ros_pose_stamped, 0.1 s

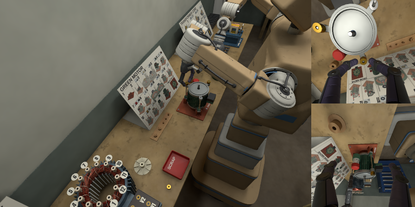R 312 -117 181, 5 54 -84, -100 9 0, 126, tips 0 -75 146, 0 74 147. L 384 47 173, 0 0 -100, 32 95 0, 26, tips 0 22 146, 0 -20 146. Base. Camera 124 745 862, 38 -54 -76, -87 -48 -9
right_pose: {position: {x: 0.3120, y: -0.1170, z: 0.1806}, orientation: {x: -0.646, y: 0.709, z: 0.193, w: 0.208}}
right_gripper: {position: 0.1261}
right_thumb: {thumb_x: 0.0000, thumb_y: -0.0748, thumb_z: 0.1458}
right_index: {index_x: 0.0000, index_y: 0.0741, index_z: 0.1467}
left_pose: {position: {x: 0.3841, y: 0.0470, z: 0.1730}, orientation: {x: 0.161, y: 0.987, z: -0.002, w: 0.001}}
left_gripper: {position: 0.0256}
left_thumb: {thumb_x: 0.0000, thumb_y: 0.0218, thumb_z: 0.1459}
left_index: {index_x: 0.0000, index_y: -0.0204, index_z: 0.1462}
base: {forward: 0.0000, left: 0.0000, turn_left: 0.000}

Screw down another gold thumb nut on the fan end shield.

right_pose: {position: {x: 0.3119, y: -0.1169, z: 0.1808}, orientation: {x: -0.646, y: 0.709, z: 0.193, w: 0.208}}
right_gripper: {position: 0.1255}
right_thumb: {thumb_x: 0.0000, thumb_y: -0.0747, thumb_z: 0.1458}
right_index: {index_x: 0.0000, index_y: 0.0736, index_z: 0.1468}
left_pose: {position: {x: 0.3836, y: 0.0472, z: 0.1728}, orientation: {x: -0.079, y: 0.997, z: -0.001, w: 0.001}}
left_gripper: {position: 0.0265}
left_thumb: {thumb_x: 0.0000, thumb_y: 0.0216, thumb_z: 0.1454}
left_index: {index_x: 0.0000, index_y: -0.0214, index_z: 0.1463}
base: {forward: 0.0000, left: -0.0001, turn_left: 0.000}
